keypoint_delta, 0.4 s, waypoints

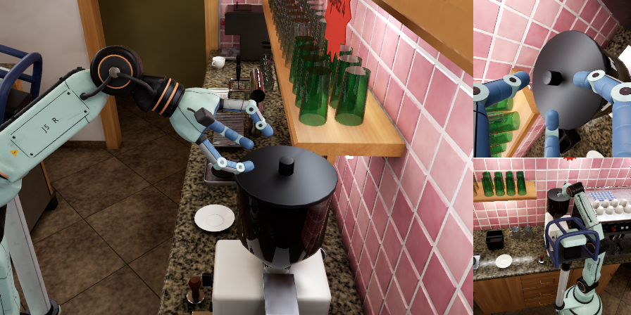R 31 356 577, 84 54 0, -54 84 5, 58, tips 0 -38 146, 32 18 146, -32 18 146. Camera 1011, 1 55 84, 100 -1 0

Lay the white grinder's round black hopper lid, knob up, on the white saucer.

R512502503505486512506498503t500500500i501500501m499500501
